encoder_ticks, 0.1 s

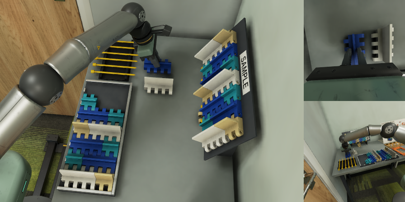R joints -47 61 22 45 -39 69 68, 516 581 852, 34 0 -94, 2 -100 0, 17. Torso joints 401. Base. Camera 570 -123 1695, -5 53 -84, 99 10 0
1509,2738,2299,2558,1607,2828,2817,17,401,0,0,2048

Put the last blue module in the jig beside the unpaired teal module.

1512,2735,2300,2565,1609,2822,2819,3,401,0,0,2048
